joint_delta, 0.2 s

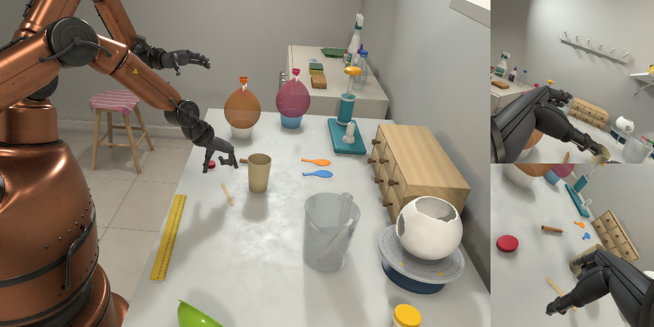R joints -59 80 -31 77 3 7 27, 498 244 65, 0 0 -100, 92 39 0, 55, tips 12 -7 104, 12 85 105, 5 37 63, -8 34 56. L joints 62 21 -4 119 97 79 -88, 386 433 294, 64 -74 -19, -77 -60 -23, 81, tips 13 10 103, 18 -89 104, 3 -89 105, -11 -90 102. Torso joints 104. Camera 625 -701 670, -5 85 -53, 100 8 3

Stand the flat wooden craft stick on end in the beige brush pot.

R498529496485511489515499t500499500i500500500m500500500r500500500 L500500500500500500500500
